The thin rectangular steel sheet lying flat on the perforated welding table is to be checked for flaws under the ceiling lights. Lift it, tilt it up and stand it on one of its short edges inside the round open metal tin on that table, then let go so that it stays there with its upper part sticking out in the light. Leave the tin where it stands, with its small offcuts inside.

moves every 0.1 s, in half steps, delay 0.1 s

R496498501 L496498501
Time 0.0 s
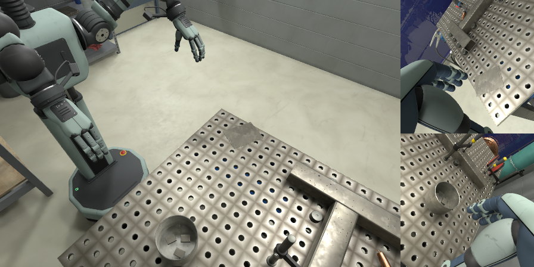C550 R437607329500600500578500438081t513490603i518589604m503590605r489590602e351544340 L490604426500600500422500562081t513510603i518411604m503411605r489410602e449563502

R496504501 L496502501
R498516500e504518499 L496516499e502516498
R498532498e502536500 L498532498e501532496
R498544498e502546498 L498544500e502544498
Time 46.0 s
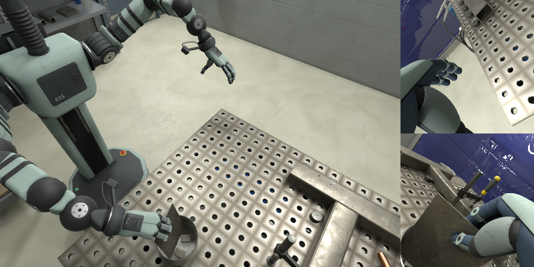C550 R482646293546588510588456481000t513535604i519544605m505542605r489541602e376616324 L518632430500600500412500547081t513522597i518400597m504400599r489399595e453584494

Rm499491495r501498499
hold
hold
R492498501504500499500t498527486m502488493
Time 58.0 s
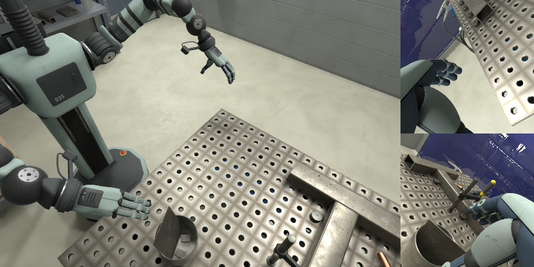C550 R461627300536592513592467480081t512489603i518589604m503589605r489590602e355597318 L518632430500600500412500547081t513522597i518400597m504400599r489399595e453584494

R450484514495510505500
R452486516495510505500
R452486518495510505500
R452488519495510507500
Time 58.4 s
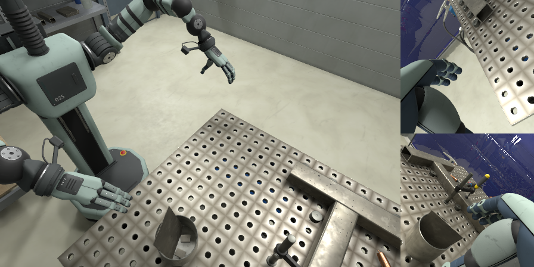C550 R450624303534594507592469474081t512489603i518589604m503589605r489590602e344594316 L518632430500600500412500547081t513522597i518400597m504400599r489399595e453584493

R452490519495510507500
R452494519495512505500
R452498518495512505500
R458498517497510505500
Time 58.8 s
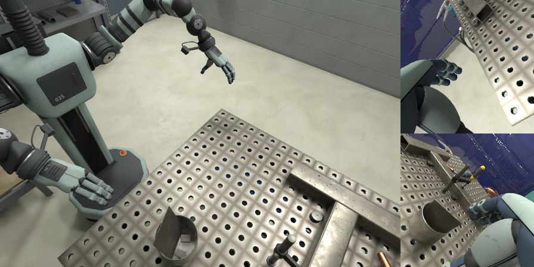C550 R440622307530595500590471468081t512489603i518589604m503589605r489590602e336591317 L518632430500600500412500547081t513522597i518400597m504400599r489399595e453584493

R466498513497508505500
R472498512497506505500
R476498512497506505500
R483498507
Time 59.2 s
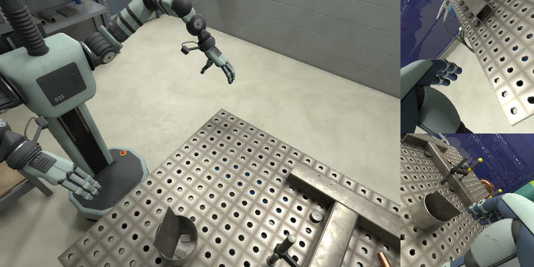C550 R433622309527596496589474463081t512489603i518589604m503589605r489590602e331589317 L518632430500600500412500547081t513522597i518400597m504400599r489399595e453584493

R488498504
hold
R496500503
hold
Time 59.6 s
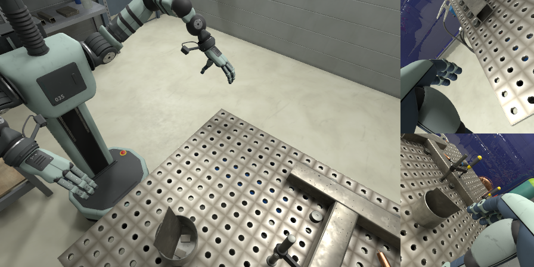C550 R431622310526596495589474462081t512489603i518589604m503589605r489590602e329589317 L518632430500600500412500547081t513522597i518400597m504400599r489399595e453584493

hold
hold
hold
R500498500
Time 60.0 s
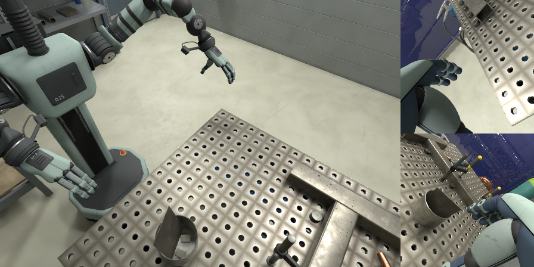C550 R431622310526596495589474462081t512489603i518589604m503589605r489590602e329589317 L518632430500600500412500547081t513522597i518400597m504400599r489399595e453584493

hold
R498500500500502500500
R498500500
R498498500
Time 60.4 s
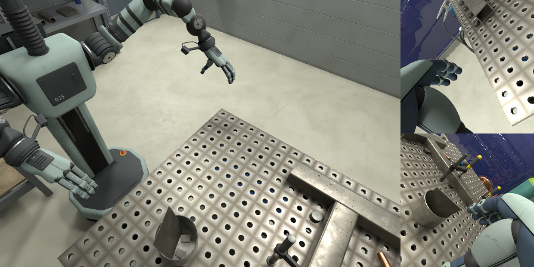C550 R432622310526596495589474461081t512489603i518589604m503589605r489590602e330589318 L518632430500600500412500547081t513522597i518400597m504400599r489399595e453584493

hold
hold
hold
hold
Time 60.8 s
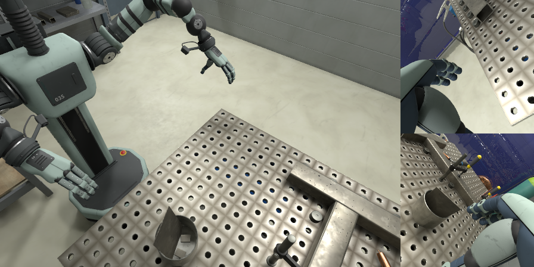C550 R432622310526596495589474461081t512489603i518589604m503589605r489590602e330589318 L518632430500600500412500547081t513522597i518400597m504400599r489399595e453584493

hold
hold
hold
hold
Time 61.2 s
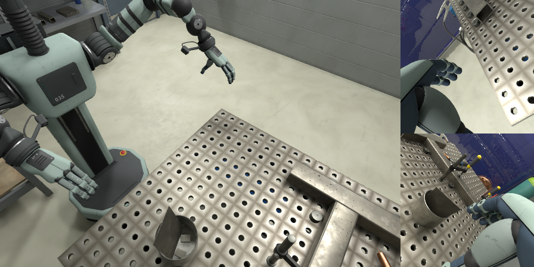C550 R432622310526596495589474461081t512489603i518589604m503589605r489590602e330589318 L518632430500600500412500547081t513522597i518400597m504400599r489399595e453584493

hold
hold
hold
hold
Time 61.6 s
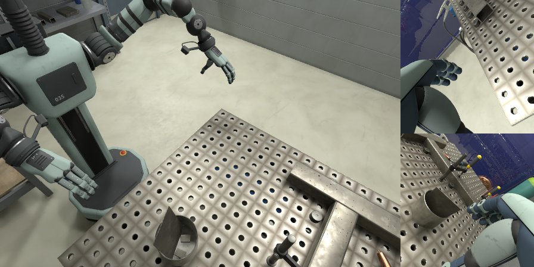C550 R432622310526596495589474461081t512489603i518589604m503589605r489590602e330589318 L518632430500600500412500547081t513522597i518400597m504400599r489399595e453584493

hold
hold
hold
hold
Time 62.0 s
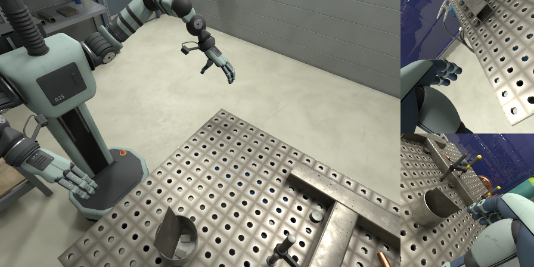C550 R432622310526596495589474461081t512489603i518589604m503589605r489590602e330589318 L518632430500600500412500547081t513522597i518400597m504400599r489399595e453584493

done
